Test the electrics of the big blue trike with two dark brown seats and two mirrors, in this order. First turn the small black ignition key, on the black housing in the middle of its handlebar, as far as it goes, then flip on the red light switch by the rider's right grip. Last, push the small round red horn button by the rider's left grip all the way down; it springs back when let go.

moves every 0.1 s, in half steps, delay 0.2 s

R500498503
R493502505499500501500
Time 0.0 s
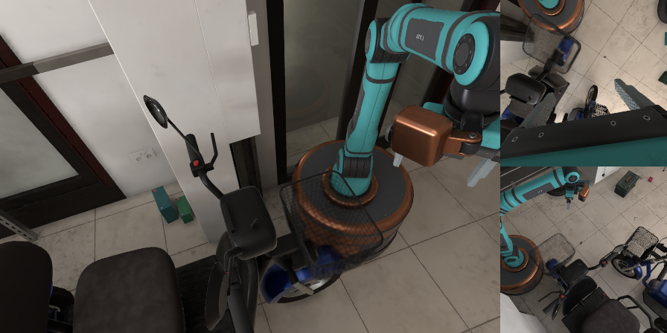C551 R570613334500600500589500455110

R482510505494500503492
R464524510489502506500
R444536514483504509490
R423550519478504512500
R408562521474506517491
R395570523470506518500
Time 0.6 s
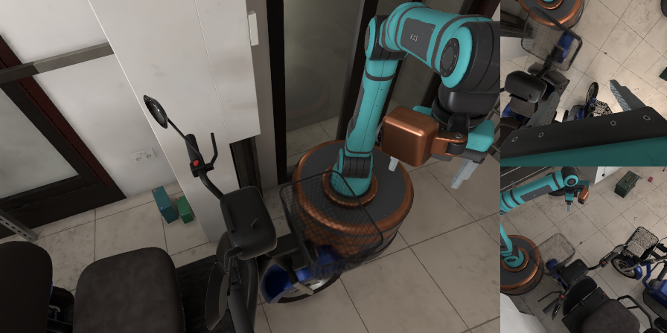C551 R564617335496600494589501454094

R389574524468506520492
R388574525468506520500
R388574525468506520492
R387572527468508520500
R387572527467508521492
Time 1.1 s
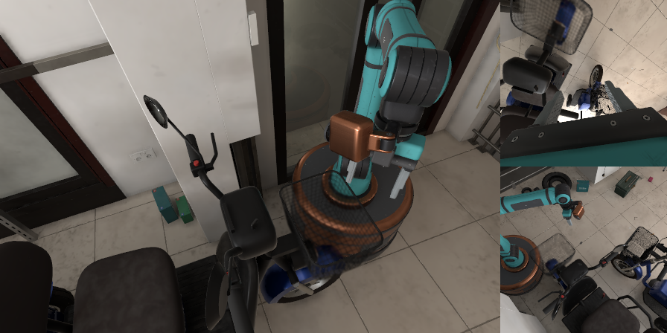C551 R542632339484595475587501450070

R387572527467508521500
R388572525467506521492
R388572525467506521500
R388572525468506520492
R389570527470508521500
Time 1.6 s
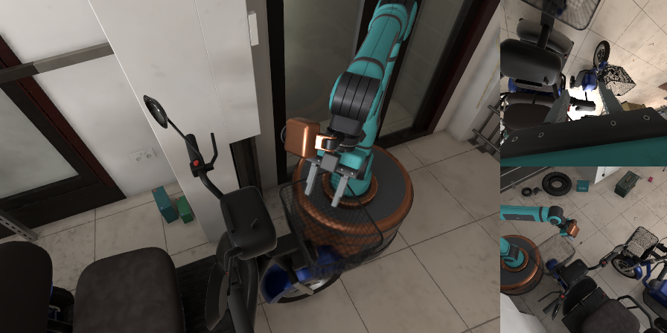C551 R519648344470585456584501446053

R395566526471508520495
R404560526473506518500
R415554523475506515497
R429544519479506514500
R443536516484504512500
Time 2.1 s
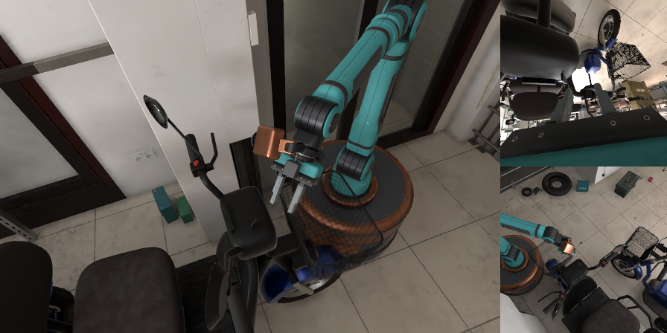C551 R498662349458569441582500442037

R457526512488504511500
R472516510
R485508505494502503500
R493502505
hold
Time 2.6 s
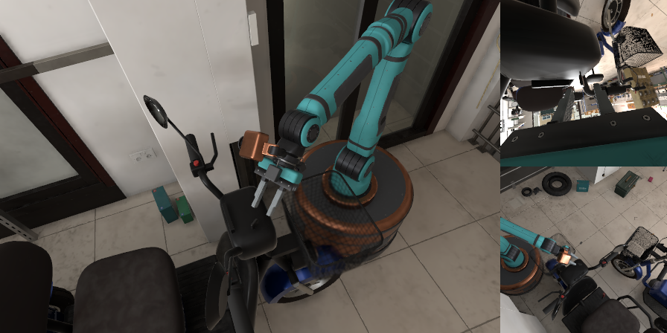C551 R487668351452560436580500440037

hold
hold
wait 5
R497502494500500500489
R492510485
R485518472
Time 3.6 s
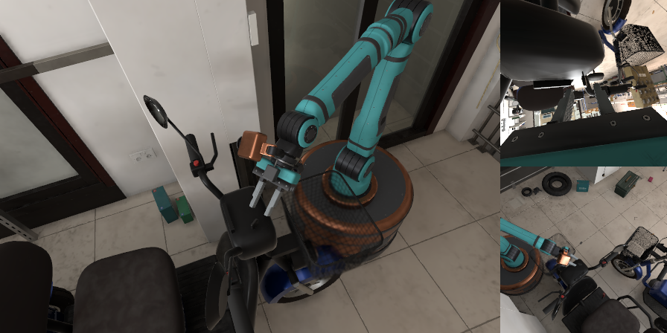C551 R487669351452559436580500440037

R480524466
R479526467
R479526470
R485518478
R489512485
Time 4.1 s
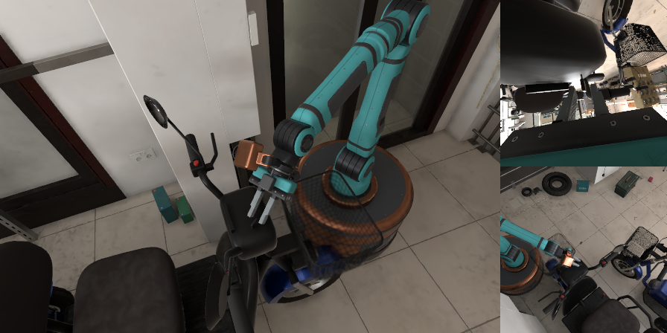C551 R483673345452560436580500440026

hold
hold
hold
R501498501499500501480
hold
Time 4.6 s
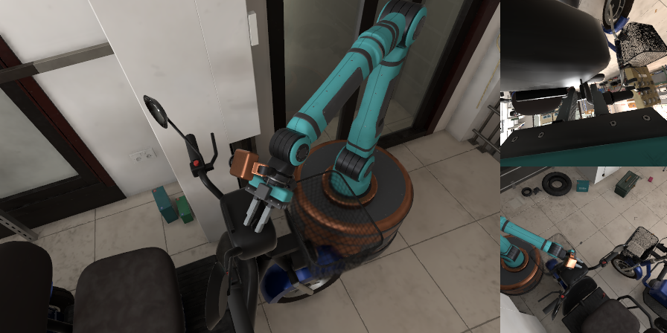C551 R481676343452560436580500440026

hold
R501498501500500500500
R501498501500502500500
R500498503500508500497
R500498503500516500504
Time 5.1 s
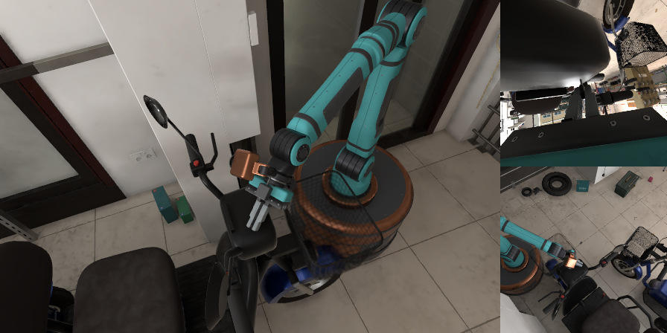C551 R481676343452559435580500440007

R499498504500526500500
R499498504500534500500
R499498504501540499500
R499498504501544499500
R497498506501548499500
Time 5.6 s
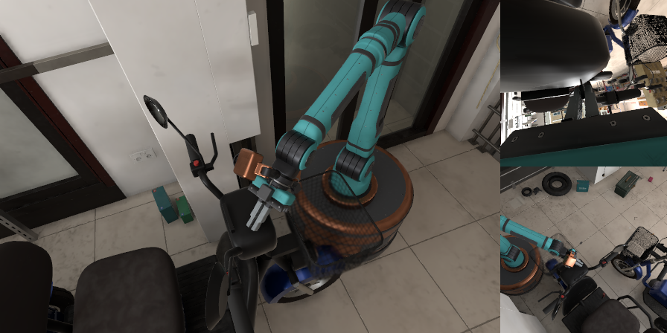C551 R481676343442559444570500428007

R497498506500548500500
R497498506500550500500
R499498507500550500500
R499498507500550500500
R499498507500550500500
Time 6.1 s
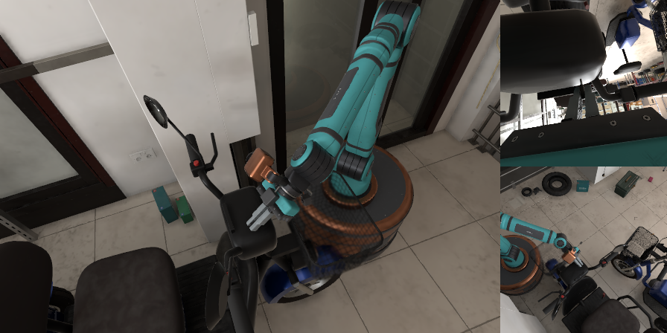C551 R480676344427559466542500409007

R499498507500550500500
R499498507501550499500
R499498507501550499500
R500498508499550499500
R500498508500548500500
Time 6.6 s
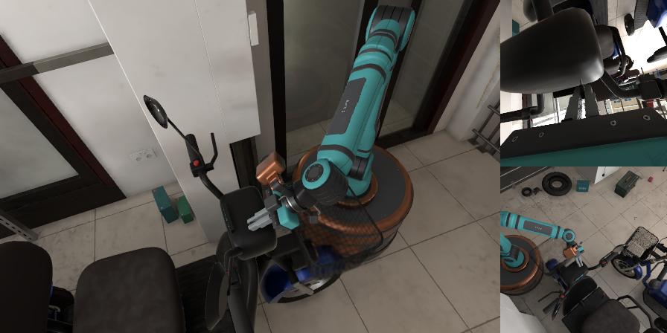C551 R480676345419559494507500400007

R500498508500544500500
R502498507500536500500
R500498506500528500500
R500498506500520500500
R500498506500514500500
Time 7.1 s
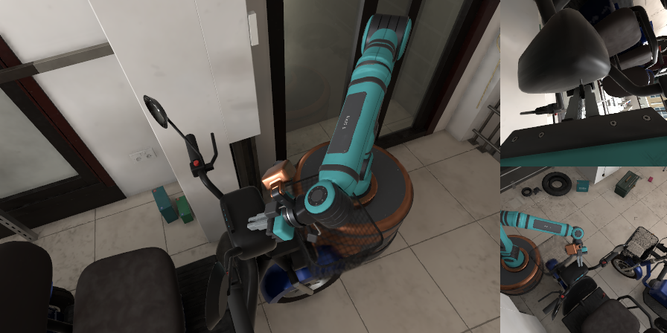C551 R480676346422559521474500403007

R502498504500510500500
hold
hold
hold
R503496503500500500519
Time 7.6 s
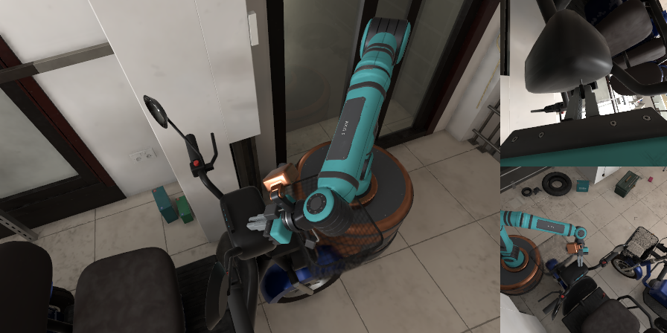C551 R480676346423559525469500405008

R507494501500498500500
R515486498500496500500
R525478490
R535462473501500501500
R537450450502500504500
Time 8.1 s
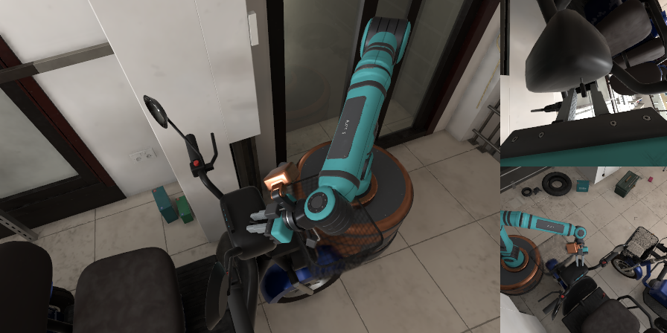C551 R481674346423559523471500404027

R520448418503500511500
R495450393505498518474
R476454378505498521500
R465456371505498524500
R463456374505498524500
